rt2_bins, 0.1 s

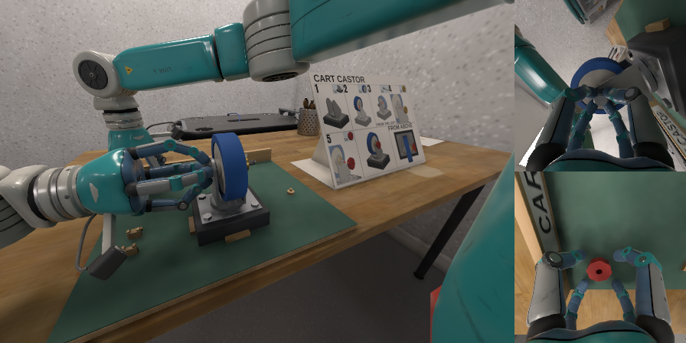R 570 -95 33, 0 0 -100, -46 89 0, 55, tips 0 -35 123, 33 0 123, 0 34 122, -34 0 123. L 364 -148 123, -30 -95 1, -19 5 -98, 16, tips 0 15 123, 14 0 123, 0 -14 123, -15 0 123. Base. Head -41 26. Camera 147 -61 227, 68 -60 -43, -66 -75 0

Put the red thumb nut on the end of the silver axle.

0 128 128 128 128 128 128 142 128 127 129 129 128 129 128 129 129 127 128 129 128 128 128 128 128 128 252 128 128 128 128 128 128 128 128 128 128 128 128 128 128 128 128 128
